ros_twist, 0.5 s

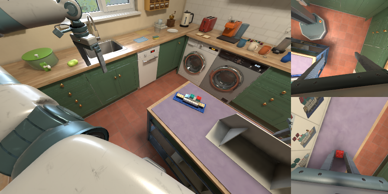R 682 -563 887, 0 0 -100, 100 -7 0, 41. L 400 542 1204, 0 0 -100, 0 100 0, 128. Base. Camera 120 39 1534, 54 32 -78, 51 -86 0

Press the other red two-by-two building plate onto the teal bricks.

right_twist: {linear: {x: 0.001, y: -0.001, z: -0.006}, angular: {x: 0.00, y: 0.00, z: 0.00}}
right_gripper: {position: 0.041}
left_twist: {linear: {x: 0.000, y: 0.000, z: 0.000}, angular: {x: 0.00, y: 0.00, z: 0.00}}
left_gripper: {position: 0.128}
cmd_vel: {linear: {x: 0.000, y: 0.000}, angular: {z: 0.000}}
